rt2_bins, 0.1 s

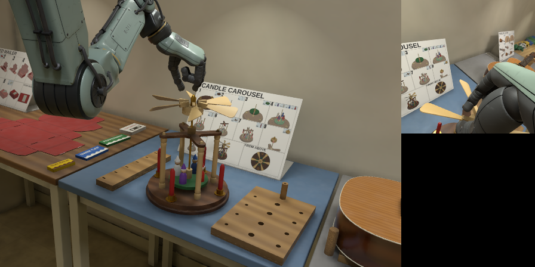R 641 71 329, 30 11 -95, 45 -89 4, 8, tips 20 37 148, 21 76 150, 8 52 85, -13 49 77. Base. Camera -186 -415 527, 83 44 -34, 49 -87 7

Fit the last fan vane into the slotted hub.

0 127 146 131 128 128 128 220 128 128 128 128 128 128 128 128 129 128 128 128 128 128 128
